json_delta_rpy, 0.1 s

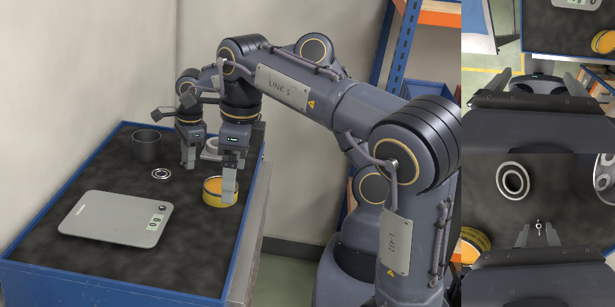R 545 -342 21, 0 0 -100, 54 -84 0, 31. L 367 51 235, 0 0 -100, 0 -100 0, 110. Camera 277 788 696, 12 -87 -48, -98 -17 7

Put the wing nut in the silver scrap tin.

{"right": {"position": {"x": 0.1, "y": 0.3, "z": -1.2}, "grip": 0.00}}
